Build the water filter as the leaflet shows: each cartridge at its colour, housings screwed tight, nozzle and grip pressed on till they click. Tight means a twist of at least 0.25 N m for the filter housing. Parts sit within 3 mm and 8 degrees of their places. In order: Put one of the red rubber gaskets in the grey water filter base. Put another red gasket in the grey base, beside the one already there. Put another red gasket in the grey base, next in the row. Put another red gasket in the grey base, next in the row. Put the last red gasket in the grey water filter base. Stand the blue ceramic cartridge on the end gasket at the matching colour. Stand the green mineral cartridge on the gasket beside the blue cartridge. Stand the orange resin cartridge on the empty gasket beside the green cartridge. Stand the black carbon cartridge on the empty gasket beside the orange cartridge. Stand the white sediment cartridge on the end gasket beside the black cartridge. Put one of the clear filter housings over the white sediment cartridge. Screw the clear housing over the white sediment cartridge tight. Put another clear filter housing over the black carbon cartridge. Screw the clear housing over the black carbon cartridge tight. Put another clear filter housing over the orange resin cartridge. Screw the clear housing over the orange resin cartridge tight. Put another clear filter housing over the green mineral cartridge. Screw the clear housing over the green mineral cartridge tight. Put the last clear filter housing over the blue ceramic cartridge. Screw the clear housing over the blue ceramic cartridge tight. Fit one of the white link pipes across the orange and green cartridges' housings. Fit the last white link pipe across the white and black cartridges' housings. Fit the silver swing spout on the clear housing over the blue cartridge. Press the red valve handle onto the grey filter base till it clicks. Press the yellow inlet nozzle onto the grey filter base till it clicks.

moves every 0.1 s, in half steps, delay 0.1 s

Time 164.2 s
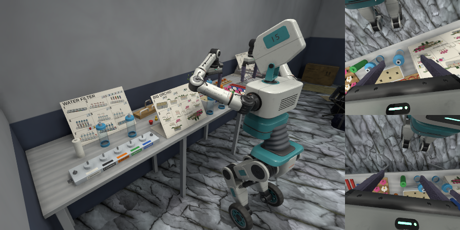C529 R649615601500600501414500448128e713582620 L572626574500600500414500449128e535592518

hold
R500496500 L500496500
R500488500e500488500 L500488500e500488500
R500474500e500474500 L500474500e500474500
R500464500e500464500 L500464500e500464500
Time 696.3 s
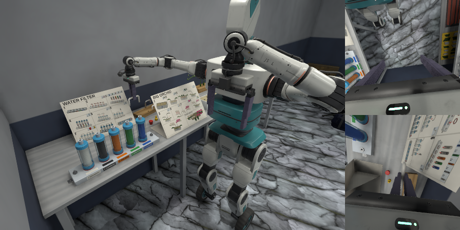C529 R427628545501600500428500570011e489573583 L548586394500600500566500425128e610551368

R472464419500504500500e454476441
R472466417500504502500e458472439
R473470415500504502500
R477474414
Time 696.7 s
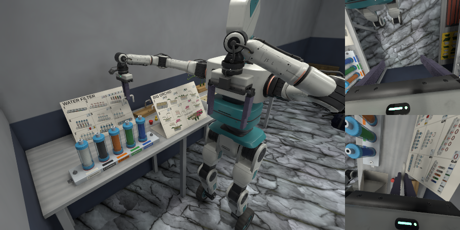C529 R421620527501600501430500572011e479568569 L548586394500600500566500425128e610551368

R479478412500502500500
R483482409
R488486407500502502500
R495490408
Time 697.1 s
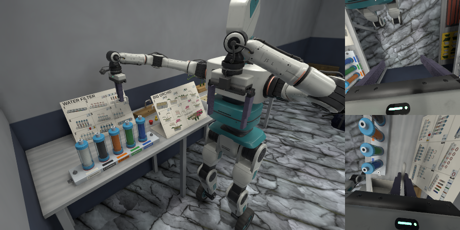C529 R416615507501600501431500573011e472564552 L548586394500600500566500425128e610551368

R499494411498502500500
R502498415
R503500423
R504500431
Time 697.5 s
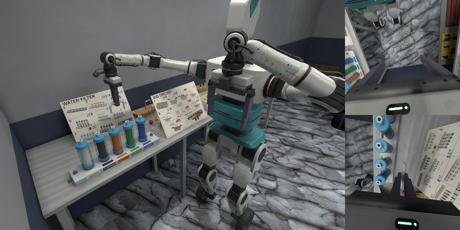C529 R416614487501600500432501574011e470562536 L548586394500600500566500425128e610551368

R503500441
R502500451
R501500460
R502500468
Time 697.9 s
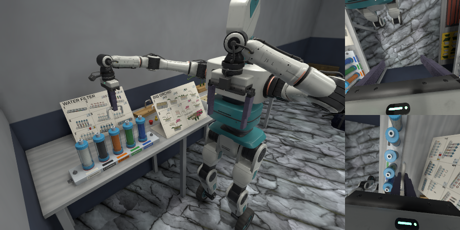C529 R417614475501600500432501574011e470561526 L548586394500600500566500425128e610551368

R502500482
hold
hold
hold
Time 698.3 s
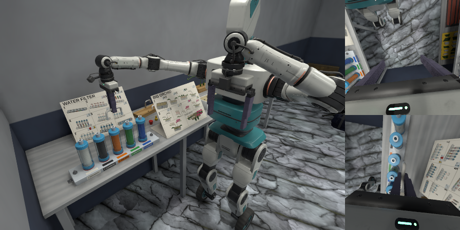C529 R417614472501600500432500574011e470561524 L548586394500600500566500425128e610551368

hold
hold
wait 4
R509502491
R520504479
